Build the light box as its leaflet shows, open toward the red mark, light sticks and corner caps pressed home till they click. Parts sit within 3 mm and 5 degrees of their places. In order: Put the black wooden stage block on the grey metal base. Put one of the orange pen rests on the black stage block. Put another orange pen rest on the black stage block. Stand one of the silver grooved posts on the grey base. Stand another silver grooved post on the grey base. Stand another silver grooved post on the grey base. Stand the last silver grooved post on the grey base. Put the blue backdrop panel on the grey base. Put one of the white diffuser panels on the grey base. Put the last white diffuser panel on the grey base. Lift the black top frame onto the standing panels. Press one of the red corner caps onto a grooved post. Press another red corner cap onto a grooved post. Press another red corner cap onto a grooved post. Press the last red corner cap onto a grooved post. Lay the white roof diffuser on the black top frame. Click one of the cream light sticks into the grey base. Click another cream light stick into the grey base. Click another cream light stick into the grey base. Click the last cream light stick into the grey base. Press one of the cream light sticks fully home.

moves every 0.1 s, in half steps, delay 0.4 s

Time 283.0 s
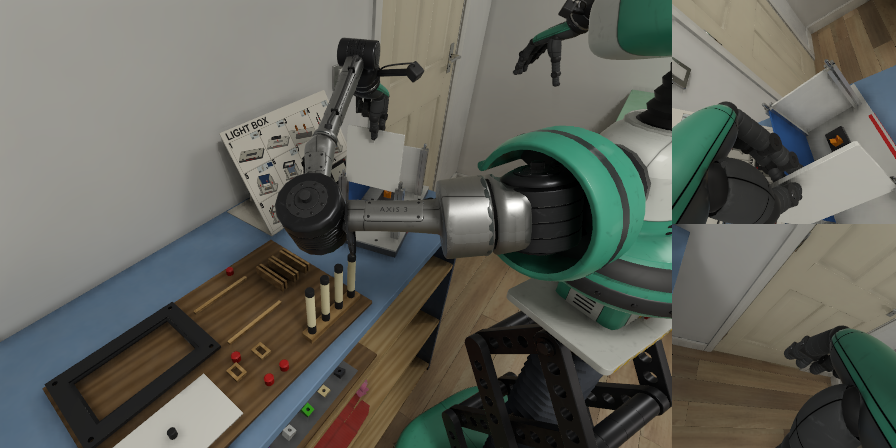C538 R627575505500600500453500588096t515488623i521606624m504606625r487607622l472604602e711537438 L520593457499600502465502406000t515461624i525448626m506446625r490457556l478459551e489581361

L501522498
L500522500
L498522499
L498514499
hold
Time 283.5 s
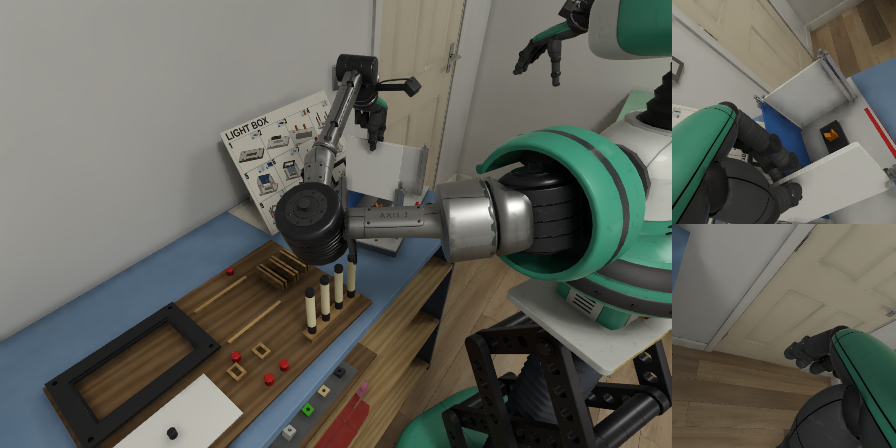C538 R627575505500600500453500588096t515488623i521606624m504606625r487607622l472604602e711537438 L520599456500600502465502406000t515462624i524448626m506446625r490457556l478459551e489583358

hold
hold
L500502500
L500506500
L500514500
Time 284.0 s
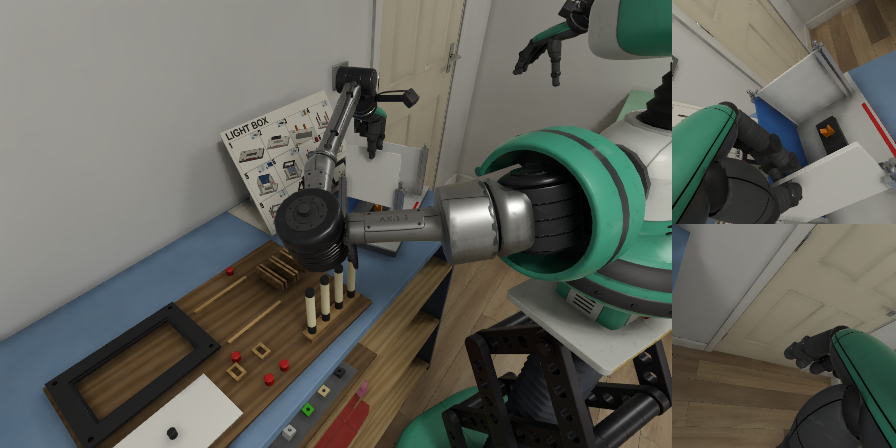C538 R627575505500600500453500588096t515488623i521606624m504606625r487607622l472604602e711537438 L519604456500600502465502406000t515462624i524448626m506446625r490457556l478459551e489585357

L500522500
L500530500
L501532498
L502532499
L502534501
L500536500501500502500
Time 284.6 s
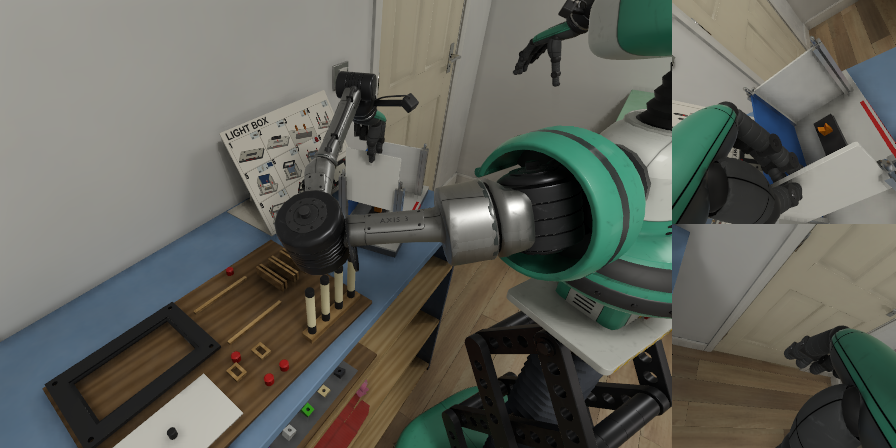C538 R627575505500600500453500588096t515488623i521606624m504606625r487607622l472604602e711537438 L519607456500600502465502406000t515462624i524448626m506446625r490457556l478459551e489586356

L500536500
L500534500500500500500
L500534500
L501532498
L501528498
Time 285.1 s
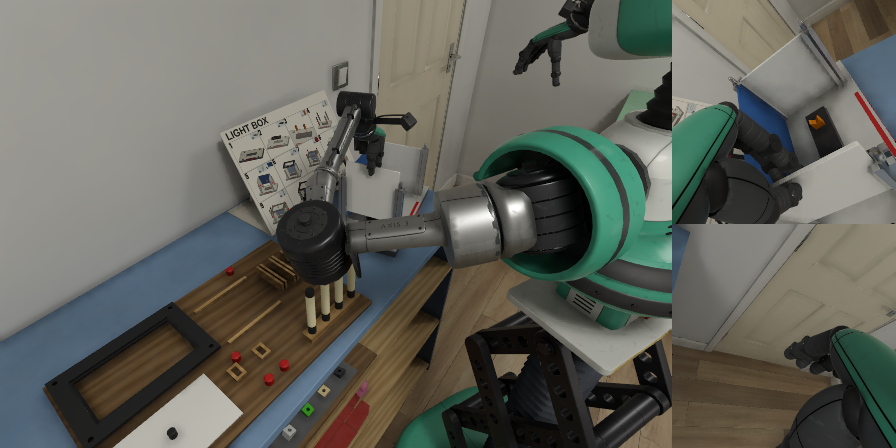C538 R627575505500600500453500588096t515488623i521606624m504606625r487607622l472604602e711537438 L519616456499600502465502406000t515462624i524448626m506446625r490457556l478459551e489588354

L500518500
hold
hold
L502500499
hold
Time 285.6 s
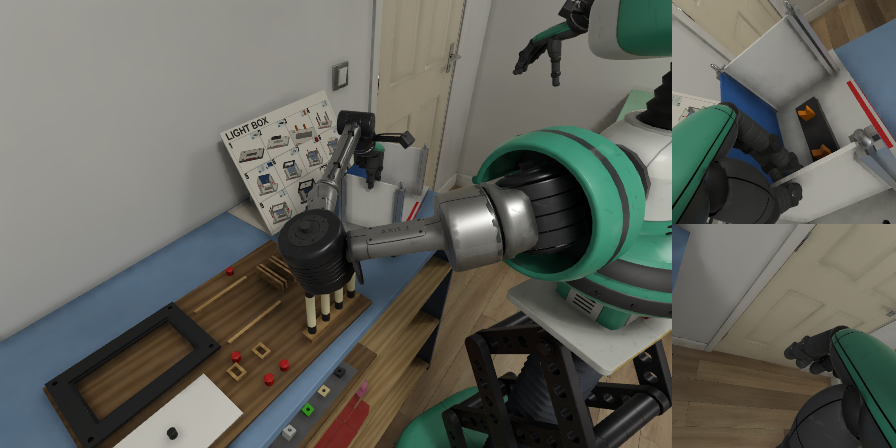C538 R627575505500600500453500588096t515488623i521606624m504606625r487607622l472604602e711537438 L520625456499600502465502406000t515462624i524448626m506446625r490457556l478459551e490591352

L500500500
Lt502489497i498507497m500504498
Lt501496499i499502499m500501499
Lt500501500i500499500m500499500
Li500499500m500499500
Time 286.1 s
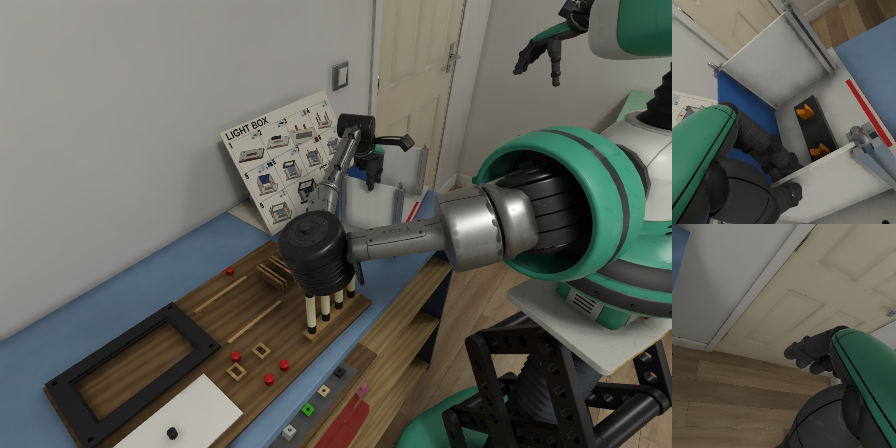C538 R627575505500600500453500588096t515488623i521606624m504606625r487607622l472604602e711537438 L520626456499600503465502406000t515462624i524448626m506446625r490457556l478459551e490591352

Lt500501500i500498500m500498500
Lt500502500i500497500m500497500
Lt500506500i500493500m500494500r500501501l500501501
Lt500509500i500487500m500492500r500501502l500501504
Lt500506500i499490500r500502506l500501503
Li499495500m500496501r500501504l501501506
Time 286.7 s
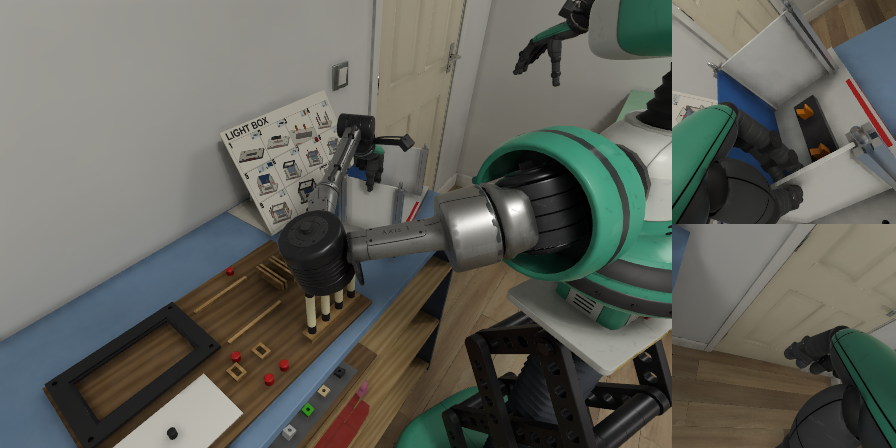C538 R627575505500600500453500588096t515488623i521606624m504606625r487607622l472604602e711537438 L520626456499600502465502406004t515464624i524446626m506444625r490457556l478459551e490591352

hold
Lr500500502l501501504
hold
Lr500500502
Lr500500502
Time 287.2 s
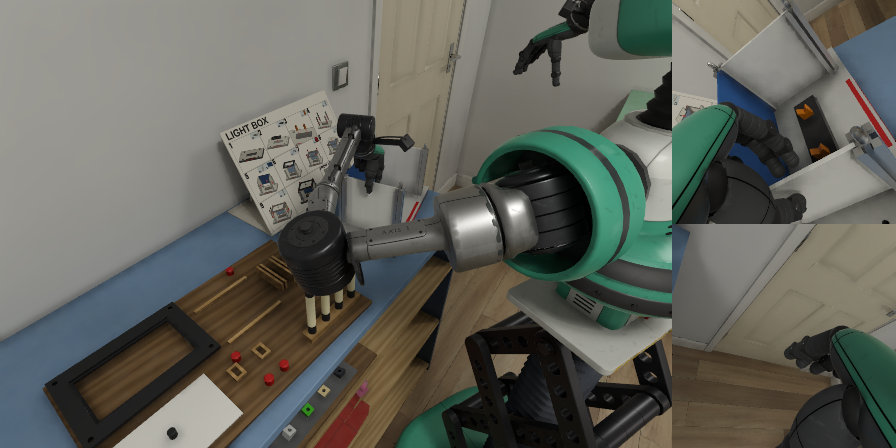C538 R627575505500600500453500588096t515488623i521606624m504606625r487607622l472604602e711537438 L520626456499600502465502406022t515472624i524434626m506435625r490459561l478460557e490591352

Lr500500502
Lr500500502
Lr500500502
L500498500
L500494500
L500480500
L500466500e497484503
L498450499
L498440499
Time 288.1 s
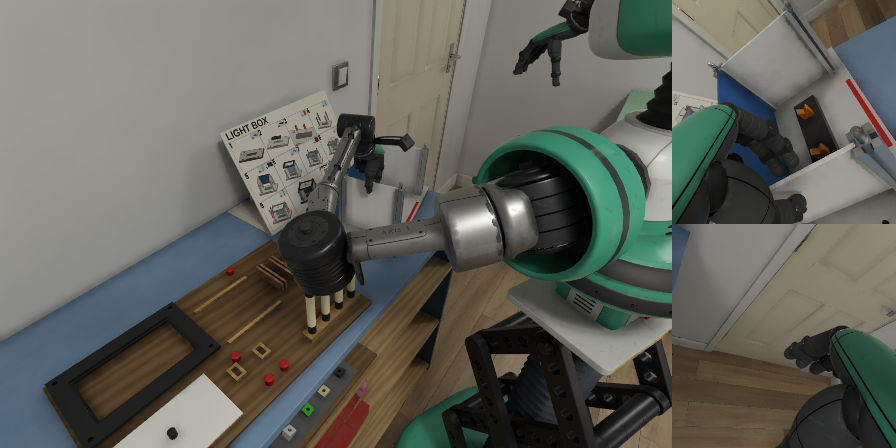C538 R627575505500600500453500588096t515488623i521606624m504606625r487607622l472604602e711537438 L520626456499600502465502406022t515472624i524434626m506435626r490460566l479461560e490591352

L498438499
L497440497500498500500t500502500i500498500m500498500
L488448484500496500500m500497500
L475460470500492500500
L461470454500488500500t500505500i500495500m500494500
